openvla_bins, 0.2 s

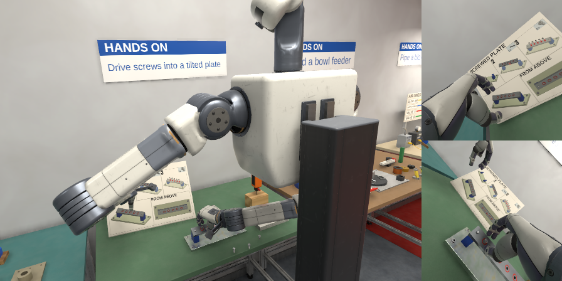R -28 366 1037, -18 72 67, -65 -59 47, 21, tips 15 29 124, 24 65 125, 7 65 125, -10 40 66, -22 39 59. L -348 267 1048, -11 78 61, 34 61 -71, 50, tips 15 -14 124, 23 -79 126, 6 -79 125, -10 -40 66, -21 -39 59. Base. Camera 701, -5 -97 -26

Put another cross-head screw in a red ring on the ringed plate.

140 124 116 118 123 121 58 128 128 128 128 128 128 128 128 128 128 128 128 128 128 128 128 128 128 128 128 128 133 128 128 128 128 128 128 128 128 128 128 128 128 128 128 128 128 128 128
